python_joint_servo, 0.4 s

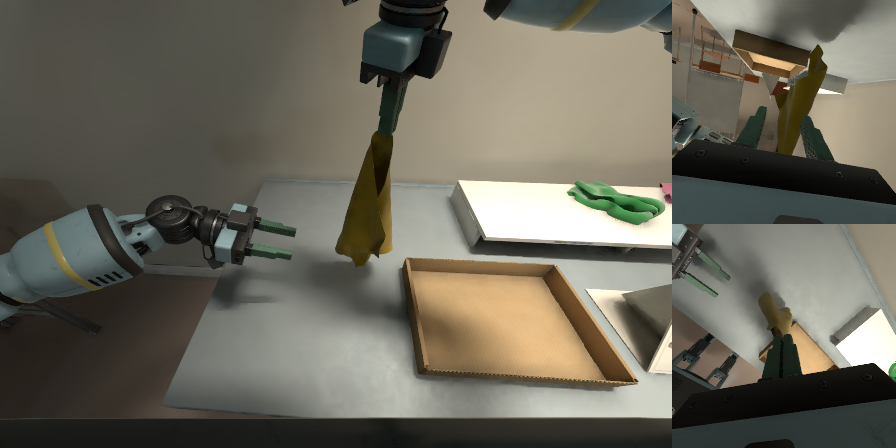R joints 137 20 -86 83 105 -101 9, 509 -76 426, 17 0 -98, 82 -55 14, 2. L joints 84 54 -76 103 -38 43 -78, 472 96 203, 0 -95 -30, 100 -1 0, 48. Torso joints 455. Base. Head 0 46. Camera 165 0 572, 70 0 -72, 0 -100 0
right.servo_j([2.393, 0.345, -1.499, 1.449, 1.825, -1.766, 0.150])
right.gripper.move(0.002)
left.servo_j([1.464, 0.935, -1.333, 1.794, -0.657, 0.756, -1.361])
left.gripper.move(0.048)
torso.move(0.455)
base.move(0.000, 0.000, 0.000)
head.move(-0.001, 0.798)

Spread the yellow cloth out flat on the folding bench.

right.servo_j([2.403, 0.346, -1.506, 1.456, 1.834, -1.765, 0.407])
left.servo_j([1.456, 0.924, -1.327, 1.785, -0.652, 0.754, -1.368])
left.gripper.move(0.051)
